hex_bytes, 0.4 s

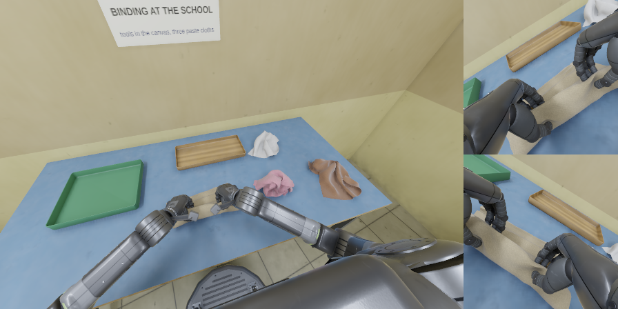R -46 626 311, -24 97 -3, -40 -7 91, 14, tips 16 31 123, 21 59 124, 4 61 125, -12 59 121, -28 90 109. L -166 626 275, 22 97 10, 14 7 -99, 26, tips 16 -21 124, 21 -62 125, 4 -61 126, -12 -58 122, -28 -90 109. Base. Camera 663, 0 73 69, 100 0 0

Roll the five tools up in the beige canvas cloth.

800800800800800800F6580082C7F77F37D47F88007D37F48017D4801800800800802804800800800800EC48037C37F68018267FC7FD8337F6800820802800800800800800800
